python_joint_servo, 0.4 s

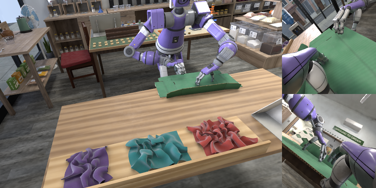R joints 39 52 -67 129 -66 -51 98, 420 -74 21, 72 26 -65, 61 22 76, 51, tips 15 13 124, 21 79 125, 4 79 125, -12 80 122. L joints 86 26 -57 74 87 -73 -56, 555 47 16, 1 -2 -100, 0 100 -2, 96, tips 16 9 123, 21 -106 124, 4 -106 125, -13 -107 122. Torso joints 380. Base. Camera 1519 -514 658, -82 9 -57, 16 98 -7
right.servo_j([0.673, 0.911, -1.172, 2.244, -1.151, -0.885, 1.706])
right.gripper.move(0.051)
right.move_thumb(0.015, 0.013, 0.124)
right.move_index(0.021, 0.079, 0.125)
right.move_middle(0.004, 0.079, 0.125)
right.move_ring(-0.012, 0.080, 0.122)
left.servo_j([1.503, 0.461, -0.987, 1.298, 1.523, -1.271, -0.980])
left.gripper.move(0.096)
left.move_thumb(0.016, 0.009, 0.123)
left.move_index(0.021, -0.106, 0.124)
left.move_middle(0.004, -0.106, 0.125)
left.move_ring(-0.013, -0.107, 0.122)
torso.move(0.380)
base.move(0.000, 0.000, 0.000)

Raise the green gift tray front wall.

right.servo_j([0.692, 0.929, -1.153, 2.317, -1.059, -0.903, 1.625])
right.gripper.move(0.040)
right.move_thumb(0.015, 0.014, 0.124)
right.move_ring(-0.012, 0.081, 0.122)
left.servo_j([1.507, 0.451, -1.007, 1.276, 1.496, -1.276, -0.967])
left.gripper.move(0.085)
left.move_thumb(0.016, 0.008, 0.123)
left.move_middle(0.001, -0.097, 0.128)
